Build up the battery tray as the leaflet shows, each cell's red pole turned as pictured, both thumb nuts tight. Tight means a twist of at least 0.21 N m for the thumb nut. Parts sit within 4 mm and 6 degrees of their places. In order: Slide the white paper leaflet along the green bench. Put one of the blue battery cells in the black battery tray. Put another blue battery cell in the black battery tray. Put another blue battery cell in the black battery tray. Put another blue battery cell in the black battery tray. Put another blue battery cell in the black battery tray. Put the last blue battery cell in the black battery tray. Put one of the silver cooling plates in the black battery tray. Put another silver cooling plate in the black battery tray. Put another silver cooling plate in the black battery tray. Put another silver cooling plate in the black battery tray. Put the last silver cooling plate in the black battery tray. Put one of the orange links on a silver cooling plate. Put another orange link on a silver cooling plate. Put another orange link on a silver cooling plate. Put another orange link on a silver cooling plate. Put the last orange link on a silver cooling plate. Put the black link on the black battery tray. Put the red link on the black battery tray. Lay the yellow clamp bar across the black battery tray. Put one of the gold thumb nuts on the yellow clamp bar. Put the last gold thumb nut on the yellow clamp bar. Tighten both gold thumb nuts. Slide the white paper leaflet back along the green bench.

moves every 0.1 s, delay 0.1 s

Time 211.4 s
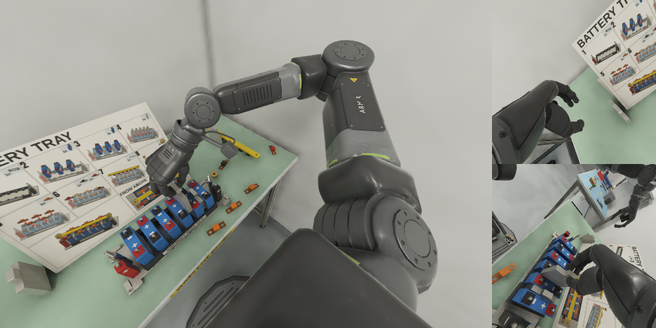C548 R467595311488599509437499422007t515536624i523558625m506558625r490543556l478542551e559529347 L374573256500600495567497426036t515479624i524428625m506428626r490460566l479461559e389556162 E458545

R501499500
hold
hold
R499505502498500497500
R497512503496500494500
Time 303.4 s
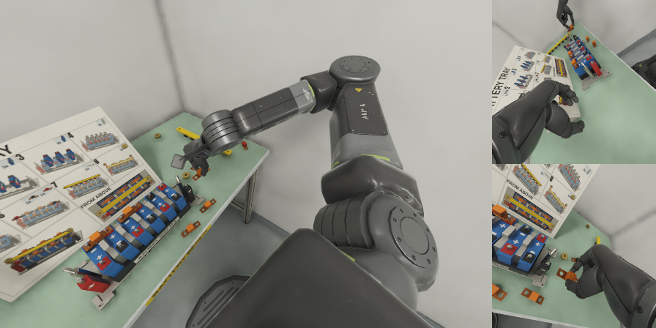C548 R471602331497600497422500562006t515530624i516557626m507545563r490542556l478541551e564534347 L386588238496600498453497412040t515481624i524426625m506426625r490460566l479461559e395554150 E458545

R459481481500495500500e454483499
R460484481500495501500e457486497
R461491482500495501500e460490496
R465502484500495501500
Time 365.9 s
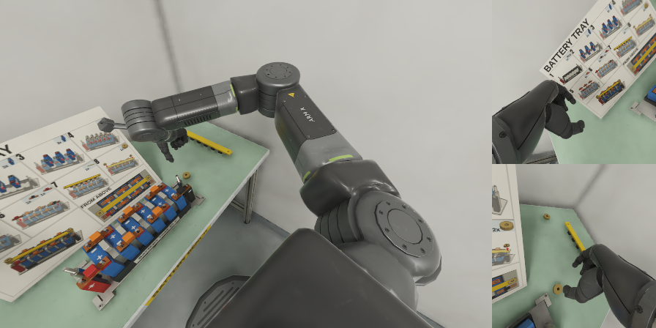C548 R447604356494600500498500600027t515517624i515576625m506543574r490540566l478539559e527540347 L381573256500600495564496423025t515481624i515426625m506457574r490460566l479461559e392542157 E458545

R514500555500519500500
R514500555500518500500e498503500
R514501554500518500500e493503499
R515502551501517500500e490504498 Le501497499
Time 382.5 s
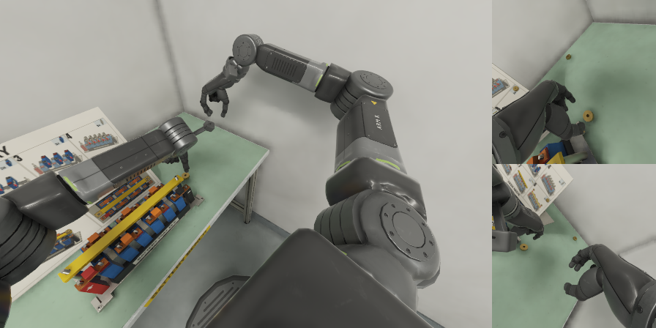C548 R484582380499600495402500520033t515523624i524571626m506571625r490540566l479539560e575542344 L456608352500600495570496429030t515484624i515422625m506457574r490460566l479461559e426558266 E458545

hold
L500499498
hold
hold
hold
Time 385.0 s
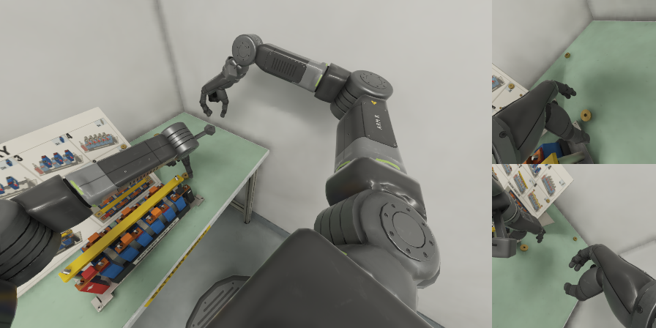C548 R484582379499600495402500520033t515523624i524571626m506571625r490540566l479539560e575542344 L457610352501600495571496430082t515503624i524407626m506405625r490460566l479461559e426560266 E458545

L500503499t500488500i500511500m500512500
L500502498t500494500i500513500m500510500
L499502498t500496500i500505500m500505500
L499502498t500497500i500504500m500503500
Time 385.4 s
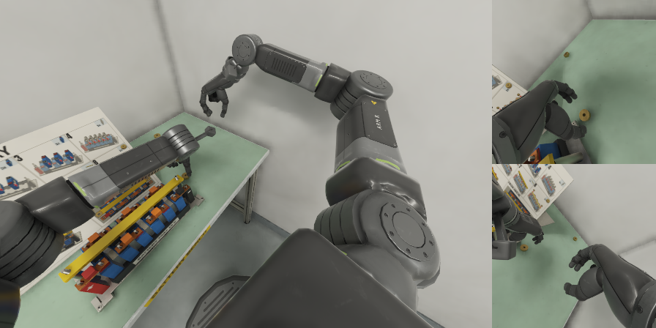C548 R484582379499600495402500520033t515523624i524571626m506571625r490540566l479539560e575542344 L457612352500600496571496430056t515489624i523418625m506418626r490460566l479461559e427561266 E458545

L499503498t500497500
L499506499t500501500i501500500
L499513499t500494500i500503500m500504499e504515500
L500519499t500499500i500501500m500501500e505521499
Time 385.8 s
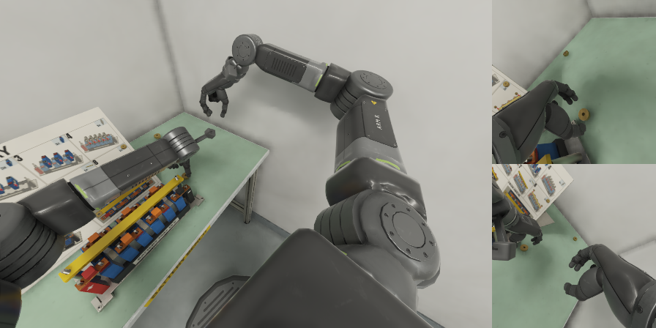C548 R484582379499600495402500520033t515523624i524571626m506571625r490540566l479539560e575542344 L456614352500600495571496430051t515487624i524421625m506421626r490460566l479461559e427562266 E458545

L501519499t500495500i500503500m500502500
L501512499t500488498i499507499m500506499r500500498l500500498
L500506499t500497500i500504500m500504500r500500501l500500501
L500502498t500496500i500505500m500505500l500500501
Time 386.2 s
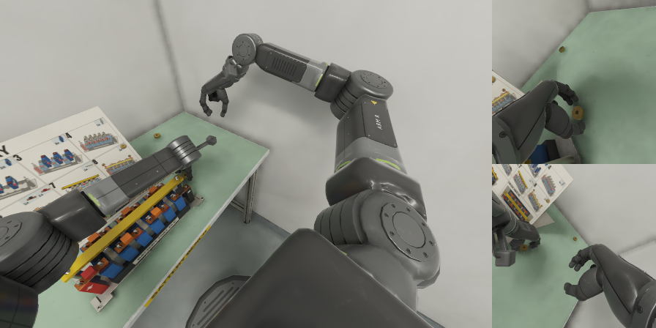C548 R484581379499600495402500520033t515523624i524571626m506571625r490540566l479539560e576541344 L457621352500600495571496430042t515481624i524425625m506425625r490460565l479461559e428568265 E458545

Lt500498501i500503501m500504501l500500501
Li500505500m500505500
Lt500496500i500505500m500505500
Lt500495500i500506500m500505500
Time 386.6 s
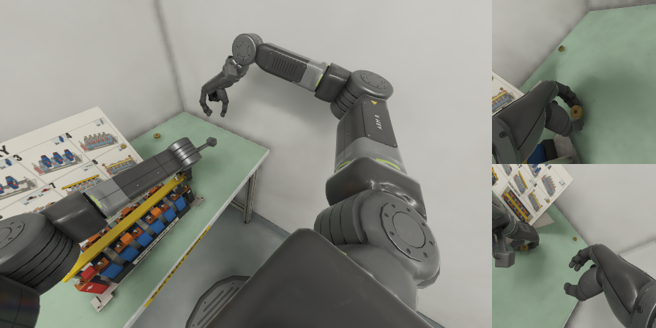C548 R484581379499600495402500520033t515523624i524571626m506571625r490540566l479539560e575541344 L457622352500600496571496430031t515476625i523430626m506431625r490460566l479461560e428569265 E458545

Lt500495500i500505500m500505500
Lt499500500i500505500m501500500
Lt500493499i500504499m500503499r500500499
Lt501480494i499509497m500509496r500500497l500500498
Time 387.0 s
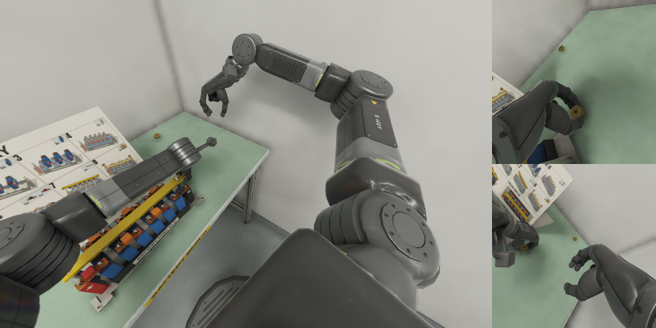C548 R484581379499600495402500520033t515523624i524571626m506571625r490540566l479539560e575542344 L457622352500600496571497430025t515474625i524435626m506434626r490460566l479461560e428568265 E458545

Lt503472491i498511496m499513495l501500497
Lt503475491m499512495r500500497
Lt503476492i498512496m499513495r500500497l501499497
Li498513496
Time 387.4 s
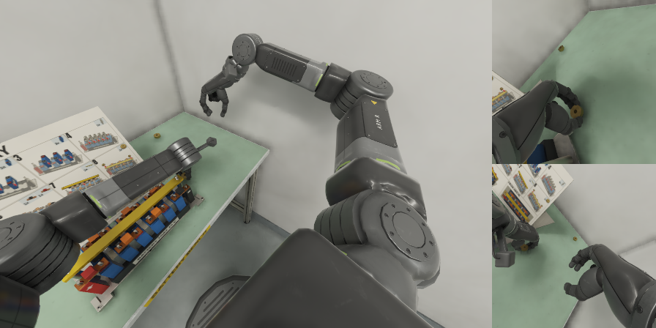C548 R484581379499600495402500520033t515523624i524571626m506571625r490540566l479539560e575541344 L457622352500600495571496430021t515472624i524436625m506435625r490460563l479461557e428568265 E458545

Lr500500497l500500498
L500496499r500500497l500500498
L500491499
L500480498r499499497l500499498
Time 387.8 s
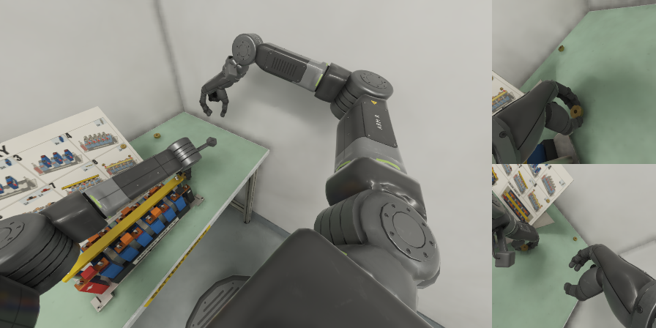C548 R484581379499600495402500520033t515523624i524571626m506571625r490540566l479539560e575541344 L457621352500600495571496430021t515472624i524436625m506435625r491460560l479460554e428568265 E458545

L499470496
L495461491500499500500
L491458483500496500500r500499499l500499499
L486461474500493500500t503473490i498514495m500514494e479481490
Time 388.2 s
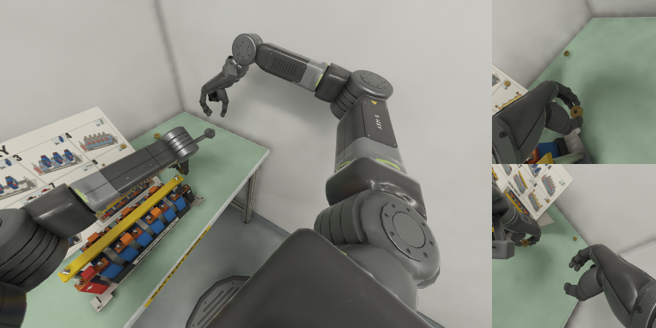C548 R484581379499600495402500520033t515523624i524571626m506571625r490540566l479539560e575541344 L456611351500600496571497430021t515472624i524436625m505435625r490459557l479459552e425564265 E458545

L483467466500492500500t503470488i497516494m500515493r500499499l500499499e475478487
L479474460500491500500t504467486i497518494m500517493r500499499e472475483
L477481456499489500500e472481480
L476485454499488500500r500499499e473488477
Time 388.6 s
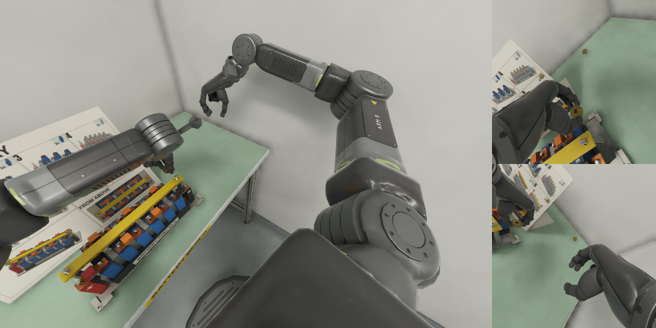C548 R484582379499600495402500520033t515523624i524571626m506571625r490540566l479539560e576542344 L449597339501600496578497438021t515472624i524436625m506435625r490458556l478458551e414555259 E458545

L477488454499488500500i497518493e474484476
L476490452499488500500e475471473
R500499498 L475492450499488500500e477463470
L474491449499488500500e479464467
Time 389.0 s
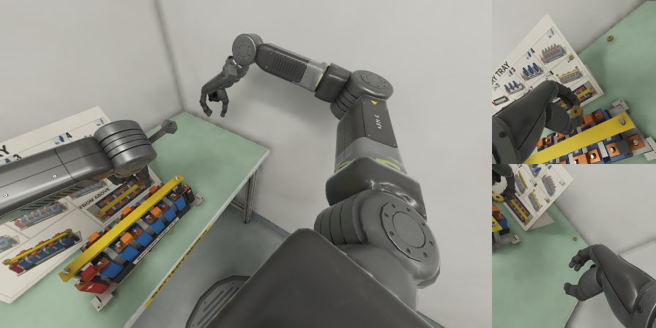C548 R484582379499600495402500520033t515523624i524571626m506571625r490540566l479539560e576542344 L439592320501600496588497452021t515471624i524436626m506435626r490457556l478458551e403547248 E458545

L474492450499488500500e481471466
L474492451499487500500e484470465
L474491452499487499500e486475462
L475491452499487499500e488475461
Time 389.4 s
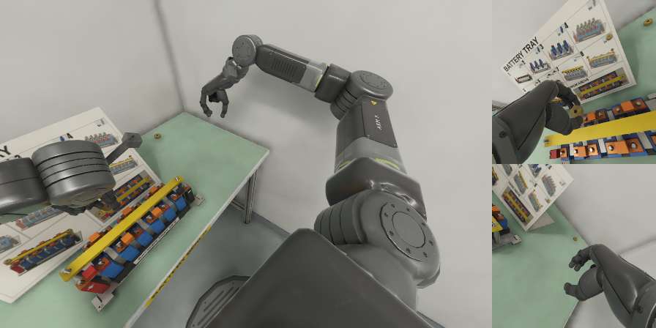C548 R484582380499600495402500520033t515523624i524571626m506571625r490540566l479539560e576542344 L427589301502600497595497468021t515471624i524436626m506435626r490457556l478458551e394534234 E458545

L475494451499487500500e489481460
L476493451499485500500e493478460
L479494453499484500500e494483462
L486495459500482500500e499484473
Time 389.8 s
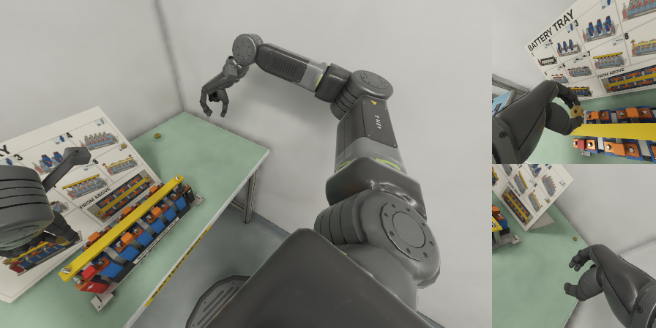C548 R484581380499600495402500520033t515523624i524571626m506571625r490540566l479539560e576542344 L417586281503600497599497487021t515471624i524436626m506435626r490457556l478458551e390524217 E458545

L496499471500482500500e504485490
L509502489499483500500e509486514
L516507500499485500500e513488528
L514513504499490500500e512491527
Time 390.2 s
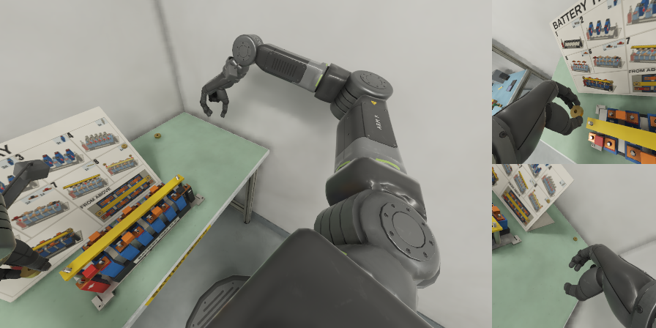C548 R484582380499600495402500520033t515523624i524571626m506571625r490540566l479539560e576542345 L414585270504600498599497512021t515471624i524436626m506435626r490457556l478458551e391518212 E458545

L507514502500495500500e508497518
L502508499e502503508
L501503498e500502503
hold
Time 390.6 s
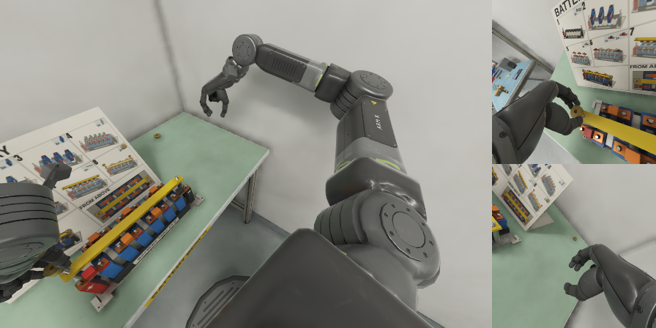C548 R484582380499600495402500520033t515523624i524571626m506571625r490540566l479539560e576542344 L417590271503600498598497521021t515471624i524436626m506435626r490457556l478458551e394516219 E458545

hold
hold
hold
L501499499499500500500
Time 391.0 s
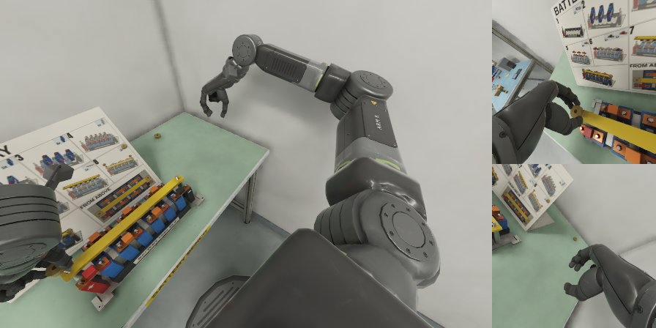C548 R484582380499600495402500520033t515523624i524571626m506571625r490540566l479539560e576542344 L417591271504600498598497521021t515471624i524436626m506435626r490457556l478458551e394517220 E458545

L503499499498500500500
L503500499
L501501498
hold
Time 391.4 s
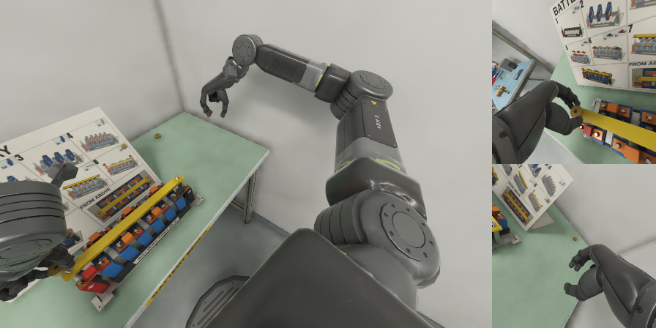C548 R484582380499600495402500520033t515523624i524571626m506571625r490540566l479539560e576542344 L418591271504600496598497521021t515471624i524436626m506435626r490457556l478458551e394517222 E458545

L500501498
L500502499
L500502499
L500502499
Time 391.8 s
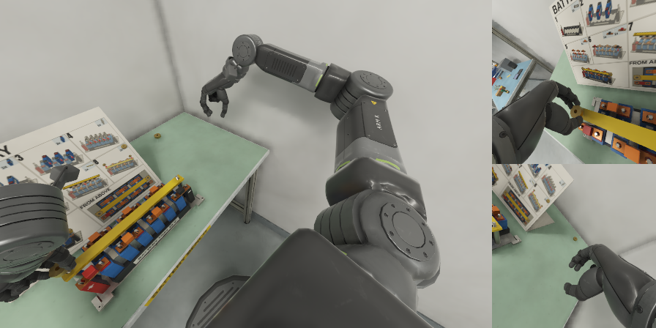C548 R484582380499600495402500520033t515523624i524571626m506571625r490540566l479539560e576542344 L418592271504600496598497521021t515471624i524436626m506435626r490457556l478458551e394517222 E458545

L500503499
L500503499
L500503498
hold
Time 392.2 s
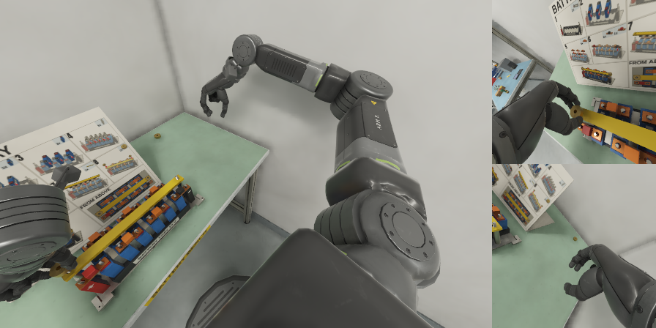C548 R484582380499600495402500520033t515523624i524571626m506571625r490540566l479539560e575542345 L418592271503600496598498521021t515472624i524437625m506436625r490457556l478458551e394518222 E458545

hold
L500500499
L500496499
L500495499500500500500t505467486m499517492
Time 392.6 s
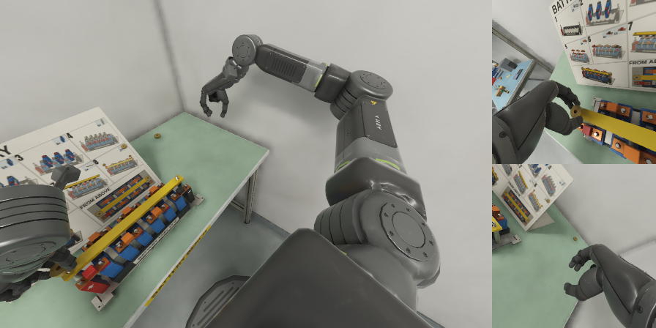C548 R484582380499600495402500520033t515523624i524571626m506571625r490540566l479539560e576542344 L418592271504600496598497521021t515472624i524437625m506436625r490457556l478458551e394517222 E458545

L500495499500500501500
L500497498
L500499498499500501500
hold
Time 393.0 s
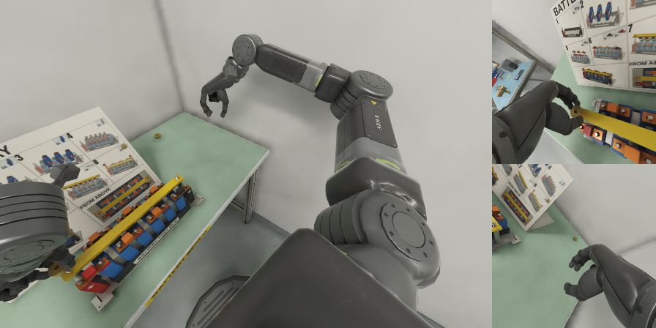C548 R484582380499600495402500520033t515523624i524571626m506571625r490540566l479539560e576542344 L418591271503600496598498521020t517472624i524437625m505436625r490457556l478458551e394517222 E458545

hold
L499500498
L499501498
L500502498
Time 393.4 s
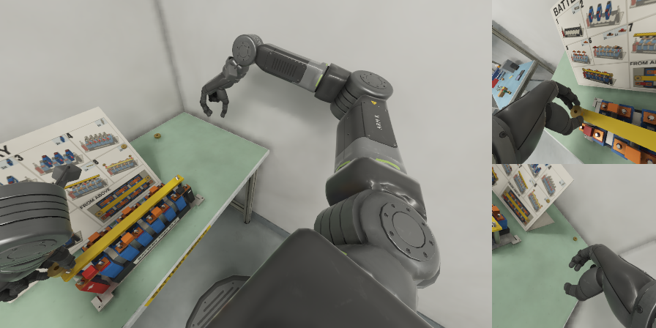C548 R484582380499600495402500520033t515523624i524571626m506571625r490540566l479539560e576542344 L418591271502600495598499521020t517472624i524437625m505436625r490457556l478458551e395517222 E458545

L500503499
L500503499
L500504499t502467487i497518493m500516493
hold
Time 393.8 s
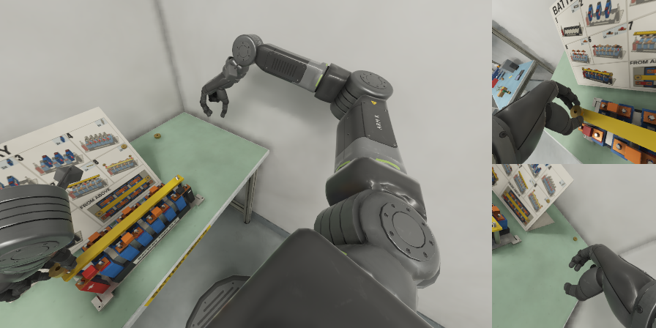C548 R484582380499600495402500520033t515523624i524571626m506571625r490540566l479539560e576542344 L418592271502600495598499521020t517472624i524437625m505436625r490457556l478458551e394518223 E458545

L500504499
hold
hold
L500500499
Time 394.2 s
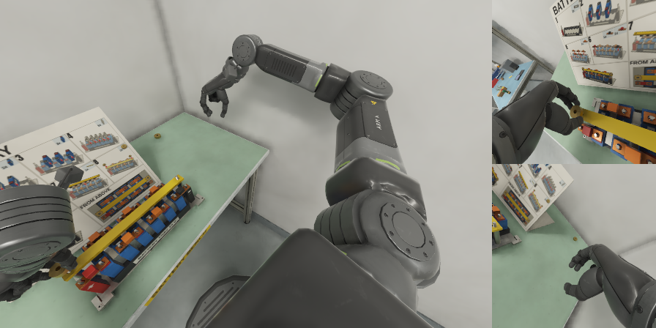C548 R484582380499600495402500520033t515523624i524571626m506571625r490540566l479539560e575542345 L418592271502600495598499521020t516472624i524437625m505436625r490457556l478458551e394518223 E458545

L500497499
L500496499
L500495498
L501496498
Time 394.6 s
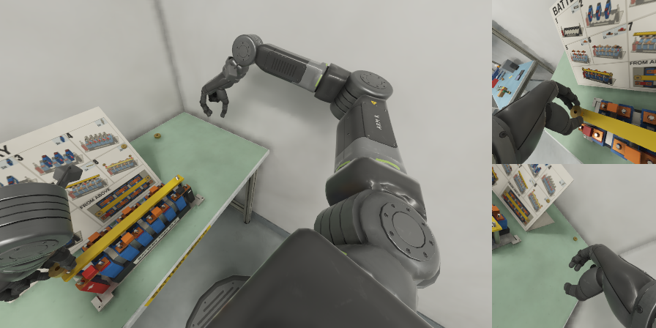C548 R484582380499600495402500520033t515523624i524571626m506571625r490540566l479539560e576542344 L418591271502600495598499521020t516472624i524437625m505436625r490457556l478458551e395517223 E458545

L501498498500500499500
L501499499
L500500499
L500501499
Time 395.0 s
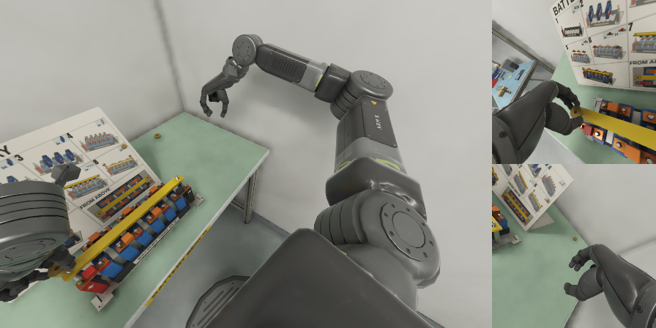C548 R484582380499600495402500520033t515523624i524571626m506571625r490540566l479539560e576542344 L418591271503600495598498521020t516472624i524437625m505436625r490457556l478458551e394517222 E458545

hold
L500501499
L500503499
L500504498
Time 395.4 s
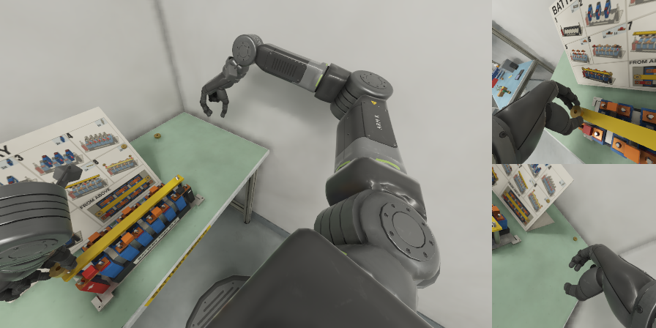C548 R484582380499600495402500520033t515523624i524571626m506571625r490540566l479539560e576542344 L418592271503600495598498521020t516472624i524437625m505436625r490457556l478458551e394517223 E458545

L500504498
L500504498
hold
hold
L500500498
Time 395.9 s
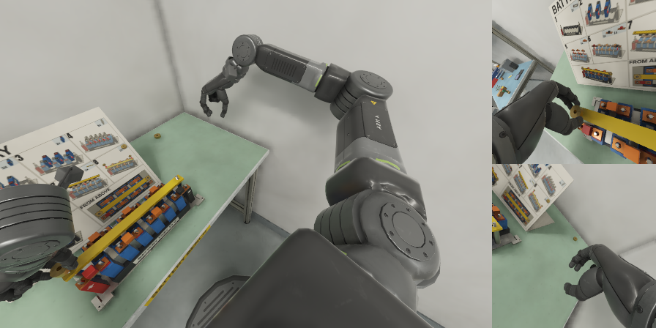C548 R484582380499600495402500520033t515523624i524571626m506571625r490540566l479539560e575542345 L418592271503600495598498521020t515472624i524437625m505436625r490457556l478458551e394518223 E458545

L499496498t502467486m501515493
L499495498
L499495498
hold
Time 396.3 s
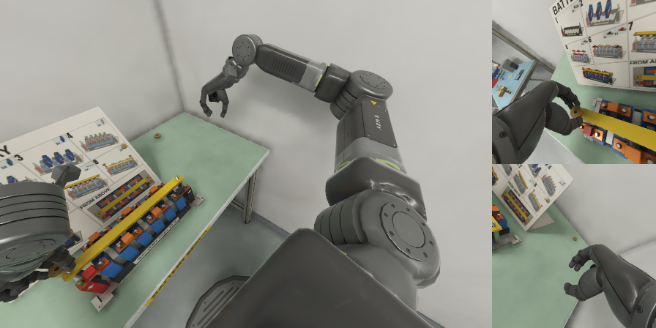C548 R484582380499600495402500520033t515523624i524571626m506571625r490540566l479539560e576542344 L418591271503600495598498521021t514472624i524437625m507436625r490457556l478458551e394517222 E458545

L500499498
hold
L500500498
L500500498t506467486
L500501499
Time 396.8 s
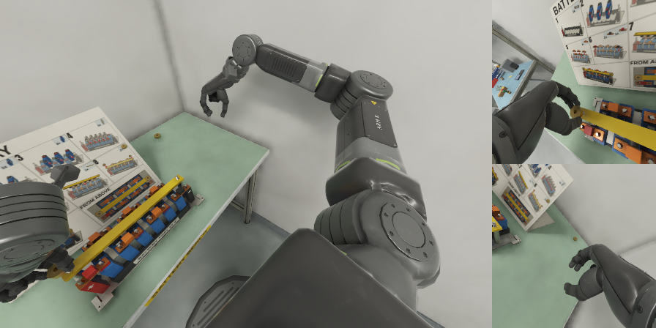C548 R484582380499600495402500520033t515523624i524571626m506571625r490540566l479539560e576542344 L418591271503600495598498521021t513472624i524437625m507435625r490457556l478458551e394517222 E458545

L500502499
L500503499
L500503499
L500504499
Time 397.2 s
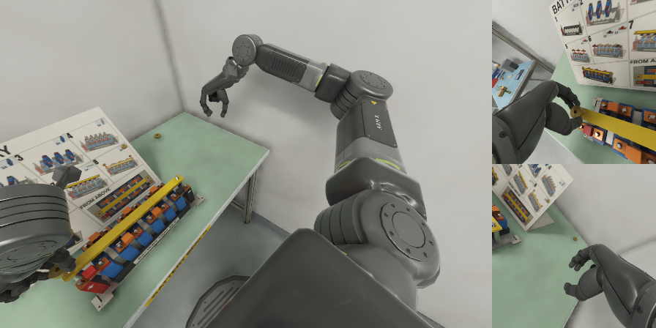C548 R484582380499600495402500520033t515523624i524571626m506571625r490540566l479539560e576542344 L418592271503600495598498521021t514472624i524437625m507435625r490457556l478458551e394518222 E458545

hold
hold
Lt506467486
hold
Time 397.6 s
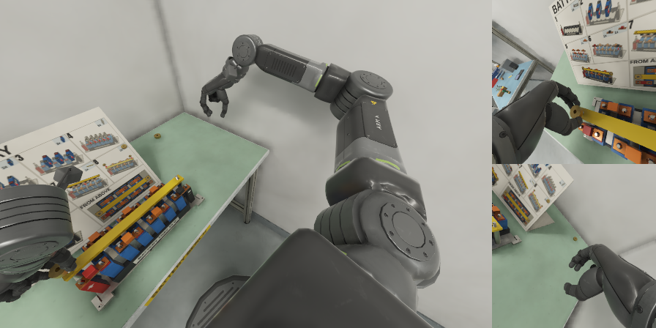C548 R484582380499600495402500520033t515523624i524571626m506571625r490540566l479539560e575542345 L418592271503600495598498521021t514472624i524437625m507435625r490457556l478458551e394518223 E458545

hold
L500500499
L500497499
L499496500499500500500t507467486
L499496501498500500500
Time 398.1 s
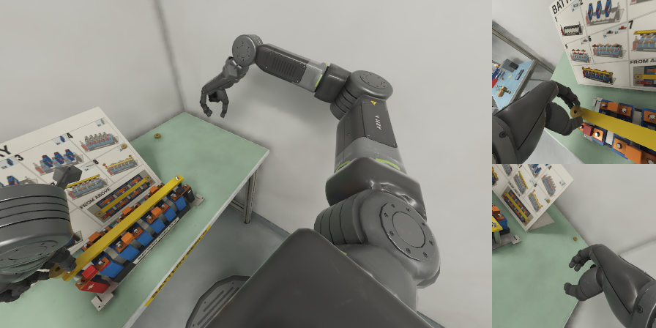C548 R484582380499600495402500520033t515523624i524571626m506571625r490540566l479539560e576542344 L418592271503600495598498521021t515472624i524437625m507436625r490457556l478458551e394518222 E458545

L499497501498500500500
L499498501498500500500
hold
L500500499
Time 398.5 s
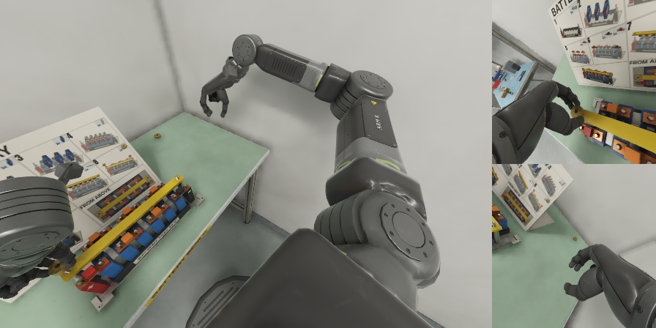C548 R484582380499600495402500520033t515523624i524571626m506571625r490540566l479539560e576542344 L418591272503600492598499521021t518472624i524437625m507436625r490457556l478458551e395518223 E458545

L500501499t502466486i497519493m499514494
L500501499
L500502498
L500503498
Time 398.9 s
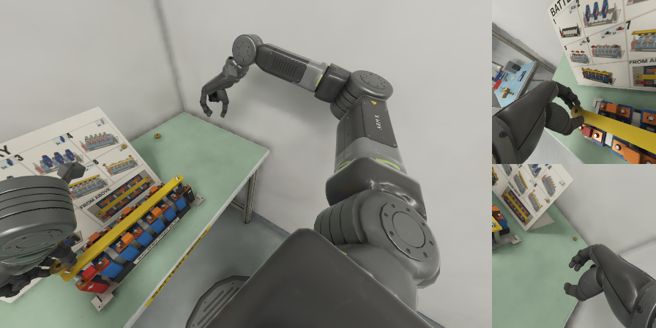C548 R484582380499600495402500520033t515523624i524571626m506571625r490540566l479539560e576542344 L418592272503600491598499521021t518472624i525437625m507436625r490457556l478458551e395518224 E458545

L500503498
L499504498e501499501
L499504498
L500504498500500499500
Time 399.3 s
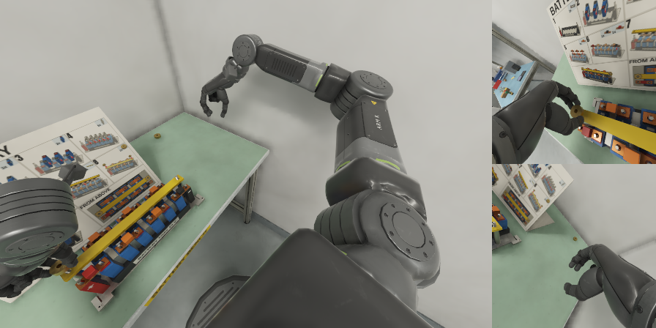C548 R484582380499600495402500520033t515523624i524571626m506571625r490540566l479539560e576542344 L417593272503600492598499521020t518472624i525437625m507437624r490457556l478458551e395518224 E458545

Lt501467486m499514495
hold
hold
L500500498
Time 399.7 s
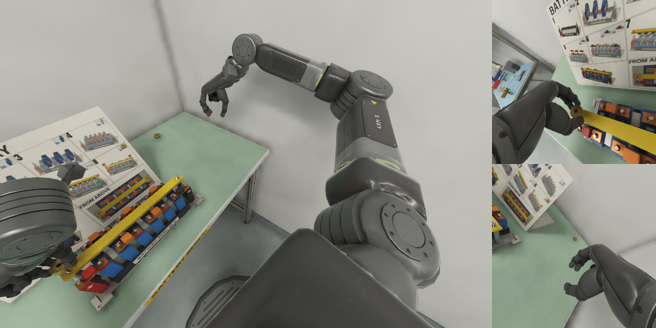C548 R484581380499600495402500520033t515523624i524571626m506571625r490540566l479539560e575542344 L417593272503600492598499521020t517472624i525437625m506437624r490457556l478458551e395518224 E458545

L499496498
L499495498
L500495498
L501497498500500499500m500516493
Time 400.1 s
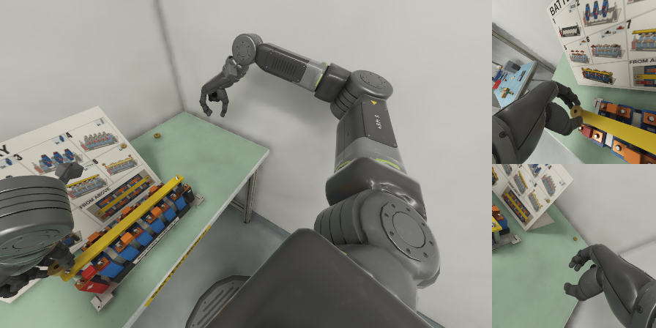C548 R484581380499600495402500520033t515523624i524571626m506571625r490540566l479539560e576542344 L417592272504600491598498521020t515472624i525437625m506435626r490457556l478458551e395517223 E458545

L501498497
hold
L500500498
L500501499
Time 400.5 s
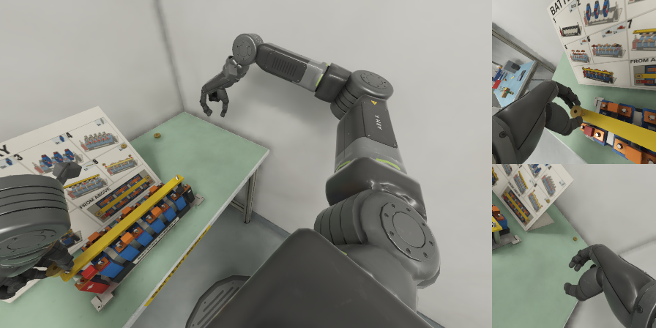C548 R484581380499600495402500520033t515523624i524571626m506571625r490540566l479539560e576542344 L418591271504599491598498521021t515472624i525437625m507435626r490457556l478458551e395517222 E458545

L500501499t505467487
L500501499
L500503499
L500504499
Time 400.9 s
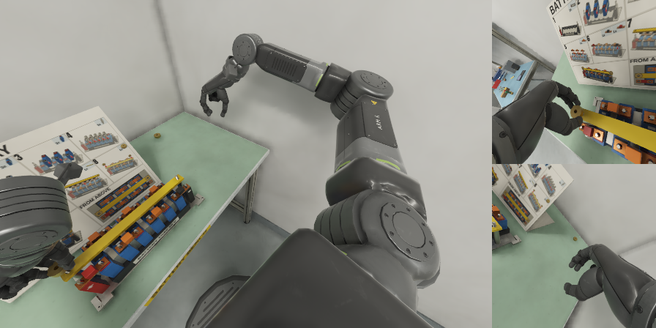C548 R484581380499600495402500520033t515523624i524571626m506571625r490540566l479539560e576542344 L418592271504600491598498521021t515472624i525437625m507435626r490457556l478458551e395517223 E458545

L500504498
hold
L500501498
Lt506467487
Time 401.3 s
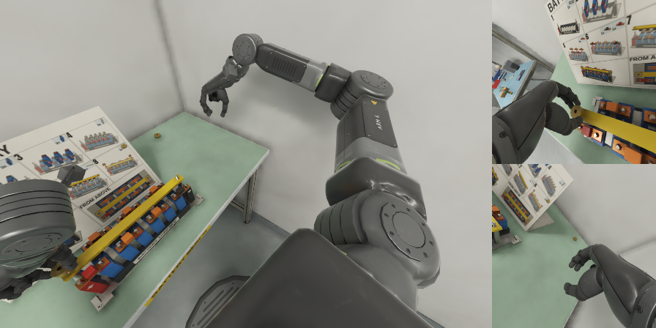C548 R484581380499600495402500520033t515523624i524571626m506571625r490540566l479539560e576542344 L418593271504600491598498521021t515472624i525437625m507435626r490457556l478458551e394518223 E458545

hold
hold
L501500499500508500500
L501500499500516500500
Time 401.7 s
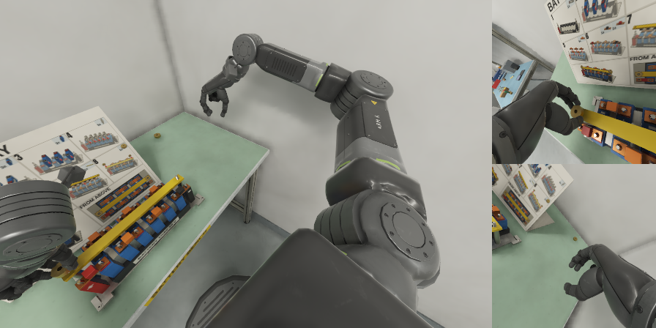C548 R484581380499600495402500520033t515523624i524571626m506571625r490540566l479539560e576542344 L418594271504600491598498521021t516472624i525437625m507436626r490457556l478458551e394518223 E458545

L501500499501519500500
L501500499501518500500t503474491i497515495m499512495
L500499499500511500500t501491498i499505499m500504499
L500498500500505499500t500501500i500499500m500499500
